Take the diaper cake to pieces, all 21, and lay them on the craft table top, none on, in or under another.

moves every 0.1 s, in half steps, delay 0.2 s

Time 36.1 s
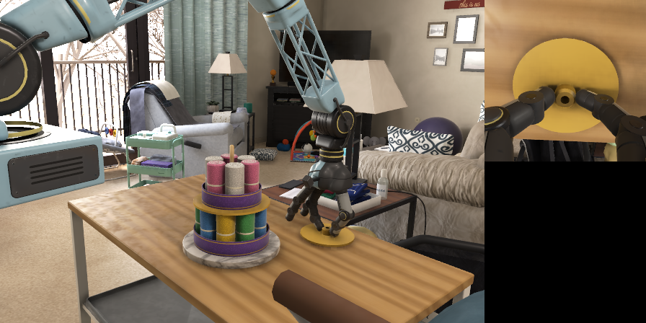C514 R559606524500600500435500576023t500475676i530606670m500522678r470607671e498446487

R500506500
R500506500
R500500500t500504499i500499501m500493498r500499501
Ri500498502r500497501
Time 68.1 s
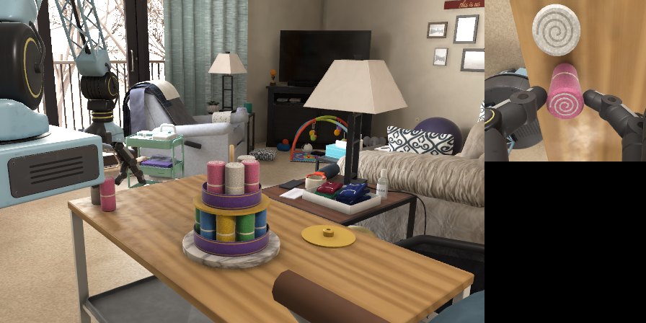C514 R402591571500600500586500551043t500466676i530605672m500532678r470596676e393419516

Ri500513489r500516489
Rt500499500i500513490r500512491
Rr500508494
hold
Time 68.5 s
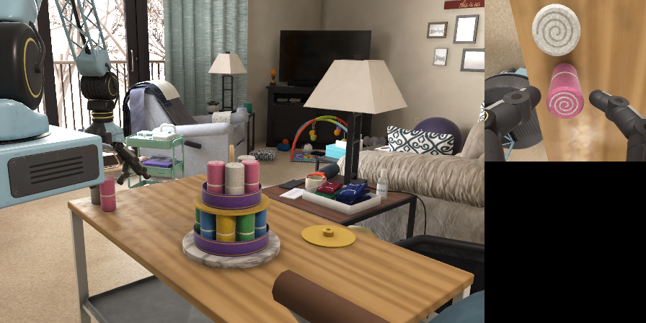C514 R402591571500600500586500551059t500458676i530612667m500540678r470616664e393419517

hold
R500486500i500504496
R501472498r500501499
R501452498
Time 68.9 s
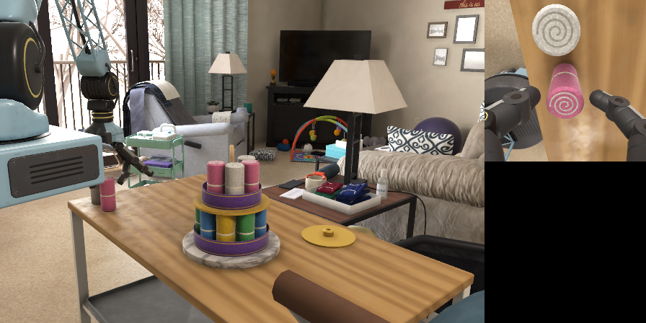C514 R402591571500600500586500551060t500458676i530622660m500541678r470624658e393419517

R502440497i500505496
R511428495500504500500r500502498
R528426486500508500500i500503497
R553432474500514500500
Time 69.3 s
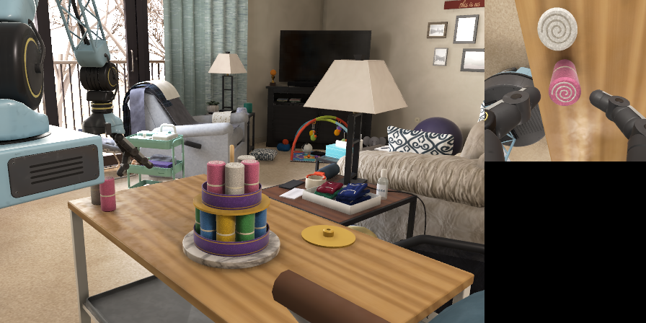C514 R402582571500600500586500551060t500458676i530622660m500541678r470623659e393414511

R573442461498518499500
R586450453497520500500
R590452451497522500500
R594452449500522500500
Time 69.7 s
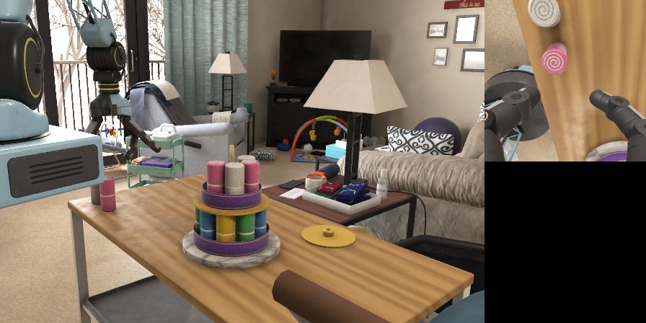C514 R411569566500600501590499544060t500458676i530625657m500541678r470623659e396405501

R593452446500522500500
R593452446500522500500
R594454449498524499500
R591454452498524499500
